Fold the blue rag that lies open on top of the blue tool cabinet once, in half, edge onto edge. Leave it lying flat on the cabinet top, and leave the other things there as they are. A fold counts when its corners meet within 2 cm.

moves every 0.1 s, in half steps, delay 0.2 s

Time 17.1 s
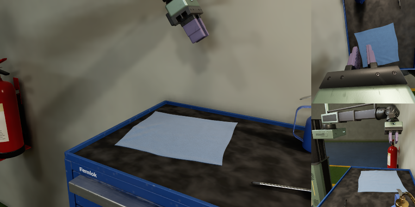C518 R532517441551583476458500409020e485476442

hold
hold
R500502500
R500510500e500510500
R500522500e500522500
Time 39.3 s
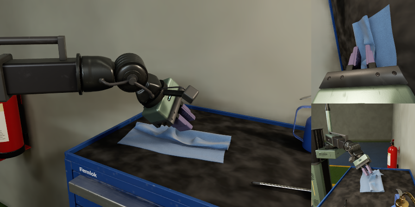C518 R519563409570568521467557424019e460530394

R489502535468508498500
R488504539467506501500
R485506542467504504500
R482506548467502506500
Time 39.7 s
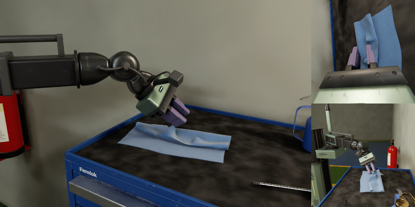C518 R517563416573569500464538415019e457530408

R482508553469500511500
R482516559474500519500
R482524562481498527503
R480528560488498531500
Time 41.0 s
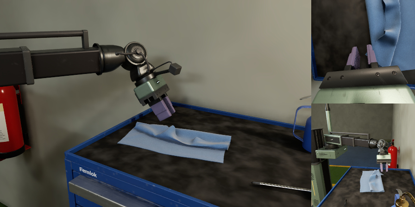C518 R510571439550584479461500408022e463530437

R503516503507500516500
R501514501508502517500
R501514501507502519500
R501514501507500519500
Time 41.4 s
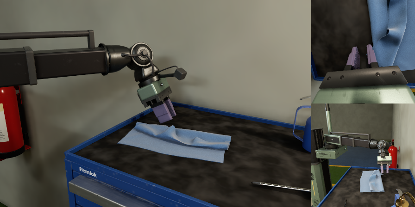C518 R510574439540590483460501408022e468530436

R501512501507498516500
R501510499507500516500
hold
hold
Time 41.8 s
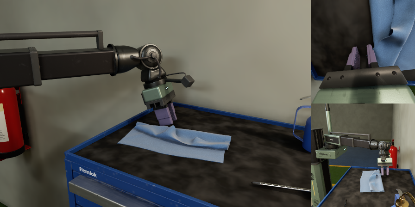C518 R510576440528595488460500408021e474530435

hold
hold
R501500501500500497500
R501498501499500496500
R504498504
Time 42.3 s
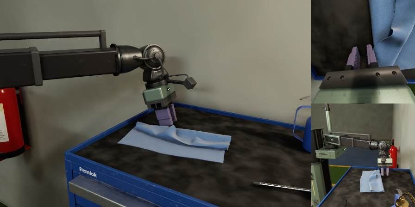C518 R510576440527595488460500408022e475530435

R505500509500500497500
R505500511
R508500514
R510500516
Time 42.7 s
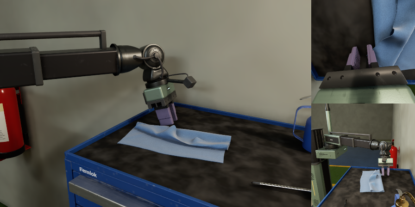C518 R511576441529595487461500408022e475530436

R508500514
R508500514
R507498513500500497500
R504494507497500491500
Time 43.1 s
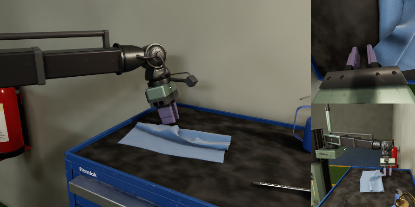C518 R513576444529595487460500408022e476530439

R500490503495500483500
R497486497493500479500
R496484493491502479500
R489486480492506483500
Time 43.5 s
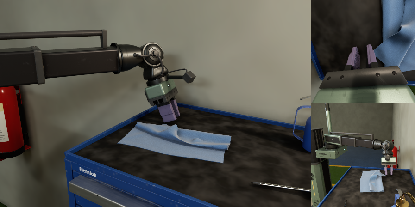C518 R513574445538591484461500408022e472530441

R485488470496510487500
R491494479
R497498494499502499500
hold
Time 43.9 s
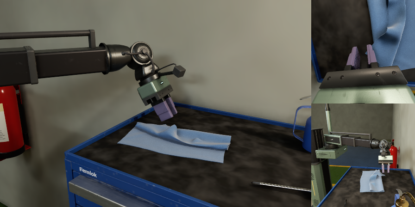C518 R511572440546586478456501410022e466530439

hold
hold
hold
R500504489497500506487
R500510480497500514500
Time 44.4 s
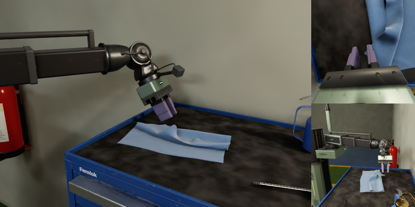C518 R511572440545586477456500410022e466530439

R499514484501500518500
R499516490507502519500
R500514494508502517500
R500510497507500516500
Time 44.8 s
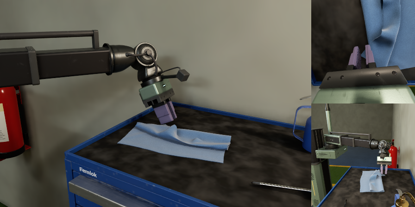C518 R510574437535591479455496411008e471530436

R500506500507500513500
R500504500505500509500
R500502500501500504500
hold
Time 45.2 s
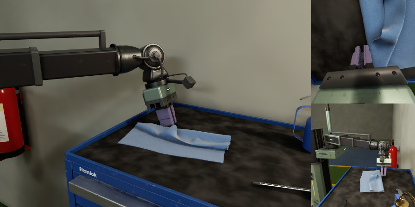C518 R510576436526595483456496410008e475530434

hold
R503500503
R503502506
R504500507
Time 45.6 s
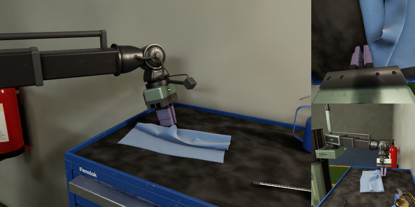C518 R510576437526595483456496410008e475530434

R505500509500500500515
R505502509
hold
R501500501
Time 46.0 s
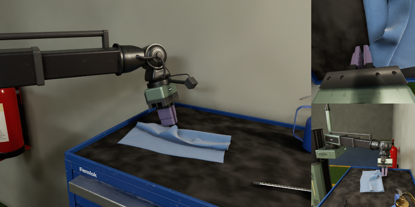C518 R511576438525595483456496410008e476530436

hold
hold
hold
R503502500504500499500
R501502499507500496500
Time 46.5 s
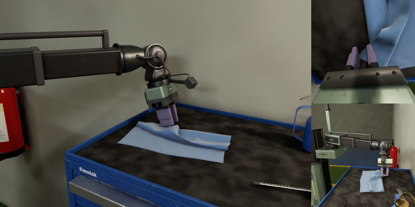C518 R511576438525595483456496410022e476530436

hold
hold
R501502501500500500500
hold
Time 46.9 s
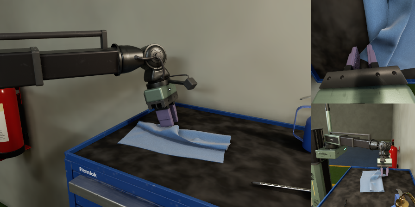C518 R511576438527595487456500410022e475530434

R503500500500500500493
hold
R501500499500500497490
R500500500500500497490
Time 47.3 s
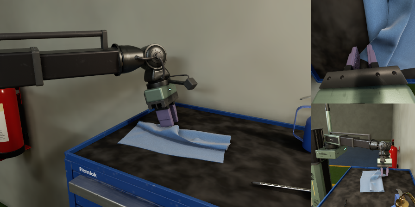C518 R511576438526596487456500410023e476530434

hold
hold
hold
hold
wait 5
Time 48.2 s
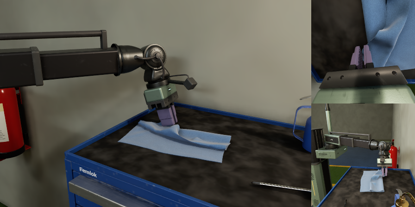C518 R511576438527595487456500410008e475530434

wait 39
R501500499499500499497
hold
hold
hold
hold
hold
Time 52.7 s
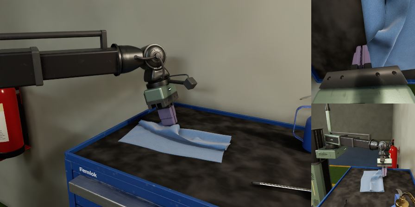C518 R511576438528595486456500410002e475530434

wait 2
R499498499510502490500
R497494497520502481500
R494488494524502476500
R493486496524504476500
R493482493522506476500
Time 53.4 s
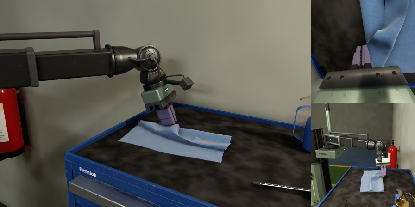C518 R511575437539592497456516412002e469530429

R490478490522510476500
R486476486522512476500
R483476483520514478500
R481476480517516478500
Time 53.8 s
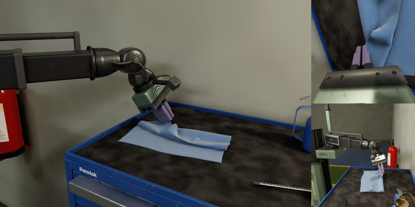C518 R508570435555583508454538420002e459530421

R475476474515520480500
R469478468513524482500
R465480464507528485500
R460490458503530492500
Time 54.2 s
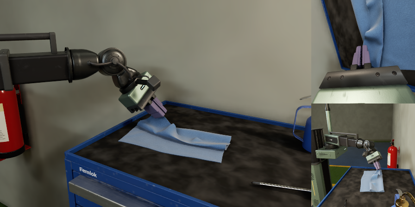C518 R503565429568573508450554432002e446530416

R456500457503528500500
R457506458501526504500
R458510462500522508500
R464512468501516510500
